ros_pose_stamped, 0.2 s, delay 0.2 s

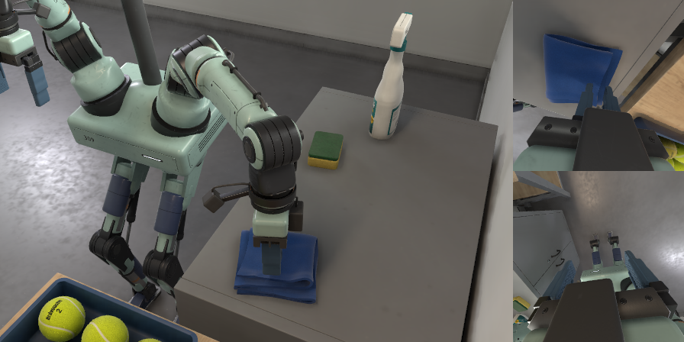R 296 24 1095, 0 0 -100, 0 -100 0, 94. L 368 583 960, 4 4 -100, 94 33 5, 22. Camera 872 791 1581, -71 -33 -63, -43 91 0
right_pose: {position: {x: 0.2964, y: 0.0235, z: 1.0949}, orientation: {x: -1.000, y: -0.001, z: 0.000, w: 0.000}}
right_gripper: {position: 0.0940}
left_pose: {position: {x: 0.3682, y: 0.5825, z: 0.9600}, orientation: {x: 0.578, y: 0.815, z: 0.028, w: 0.004}}
left_gripper: {position: 0.0222}

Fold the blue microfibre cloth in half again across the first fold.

right_pose: {position: {x: 0.2964, y: 0.0234, z: 1.0948}, orientation: {x: -1.000, y: 0.000, z: 0.000, w: 0.000}}
left_pose: {position: {x: 0.3650, y: 0.5818, z: 0.9880}, orientation: {x: 0.578, y: 0.815, z: 0.040, w: 0.008}}
